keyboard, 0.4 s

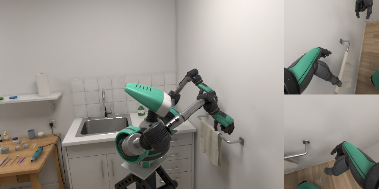R 407 461 978, 7 94 32, 86 11 -50, 35, tips 15 10 125, 15 76 126, 6 43 74, -10 40 66, -21 39 59. L 414 402 1306, 0 100 0, -80 0 60, 96, tips 15 12 123, 21 -106 124, 4 -106 125, -13 -107 122, -28 -104 102. Camera 1689, -1 24 97, 100 5 0

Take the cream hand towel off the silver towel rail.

R> d15 f72 w25 i14 q3 l5 x15 thumb 0 7 0 index 0 -4 0
